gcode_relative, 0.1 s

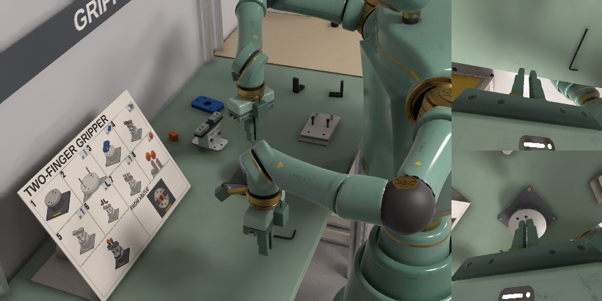R 423 -83 967, 0 0 -100, -85 -53 0, 5. L 442 311 960, 0 0 -100, -49 -87 0, 12. Base. Camera 553 1313 1923, -3 -81 -58, -99 8 -6

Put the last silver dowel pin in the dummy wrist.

T1 G91 G1 X0.1 Y1.3 Z-5.4 A-0.5 B-0.1 C0.5 S0.0
